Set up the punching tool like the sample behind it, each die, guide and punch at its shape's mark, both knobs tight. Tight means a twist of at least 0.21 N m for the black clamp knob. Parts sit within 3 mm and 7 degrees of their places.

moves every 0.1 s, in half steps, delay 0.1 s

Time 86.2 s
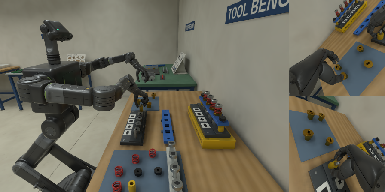C521 R489609504498600502584501554037t515521624i524573625m506572625r490540566l478539560e453560411 L493586569501600500407501537045t515483625i524423626m506423625r490460566l479461559e400552609

R497418444
R496442412m500501500
R494474392498498500500
R494492384
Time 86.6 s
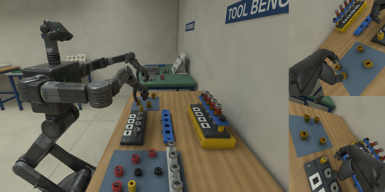C521 R489597489498600502584500554040t515519624i524574625m506574625r490540566l478539560e451555397 L492586569501600500407501537045t515483625i524423626m506423625r490460566l479461559e400552609

R492500382e462500396
R493502384e456498401
R493502384500500500500e451500406
R493504386e446504410
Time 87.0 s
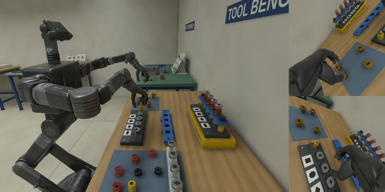C521 R488598466499600502584500554040t515519624i524574625m506574625r490540566l478539560e443555377 L492586569501600500407501537045t515483625i524423626m506423625r490460566l479461559e400552609

R495502384
R494502382
R492504382
R492502382
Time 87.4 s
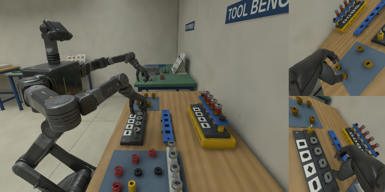C521 R487599443499600502584500554040t515519624i524574625m506574625r490540566l478539560e429556360 L492586569501600500407501537045t515483625i524423626m506423625r490460566l479461559e400552609

R494502382498500500500
R494502384498498498500e426494445
R496502379e422492448
R496502377e423494454
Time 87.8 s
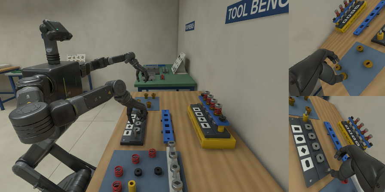C521 R486599420499600501583500555040t515519624i524574625m506574625r490540566l478539560e414556348 L492586569501600500407501537045t515483625i524423626m506423625r490460566l479461559e400552609

R496502379e426498461
R494502384
R494502382
R494506382
